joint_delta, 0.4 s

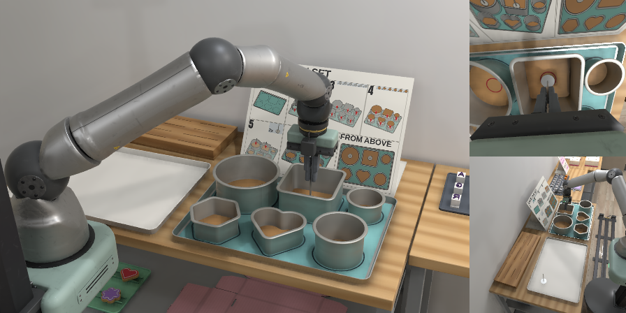R joints 65 58 43 79 -41 59 -14, 515 -395 932, 0 0 -100, 0 -100 0, 4. Torso joints 587. Base. Camera -776 -733 1736, 81 33 -49, 36 -93 -3

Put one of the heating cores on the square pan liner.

R499505496499498495500496 B500500500
